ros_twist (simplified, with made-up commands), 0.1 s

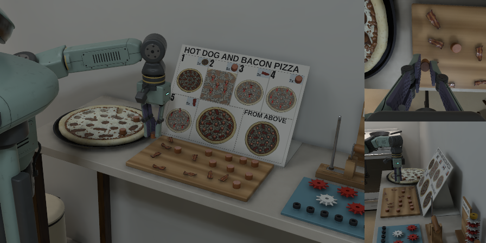R 677 -123 80, 0 0 -100, 0 -100 0, 16. Camera -501 -775 711, 82 39 -41, 44 -90 3

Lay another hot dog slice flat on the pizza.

twist: {linear: {x: 0.082, y: 0.221, z: 0.011}, angular: {x: 0.00, y: 0.00, z: 0.00}}
gripper: {position: 0.014}
